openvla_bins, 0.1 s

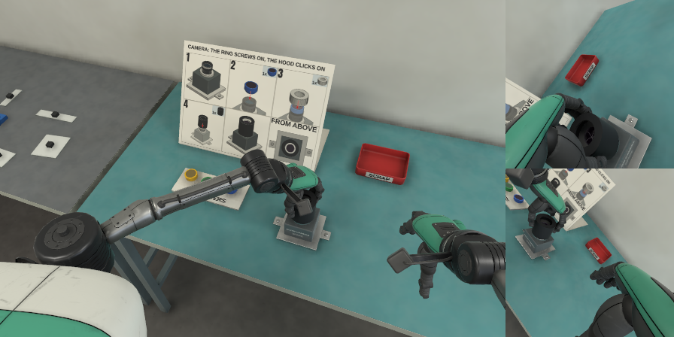R 284 157 669, 6 64 76, 1 -77 64, 96, tips 15 -12 123, 21 106 124, 4 106 125, -13 107 122, -28 104 102. L 114 84 883, 6 64 77, -77 52 -37, 50, tips 15 -14 124, 24 -79 125, 6 -78 125, -10 -42 56, -22 -41 52. Camera 1636, -6 -64 -77

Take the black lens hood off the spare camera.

128 128 128 128 128 128 255 128 128 128 128 128 128 128 128 128 128 128 128 128 128 128 128 127 127 128 128 128 93 128 128 128 128 128 128 128 128 128 128 128 128 128 127 127
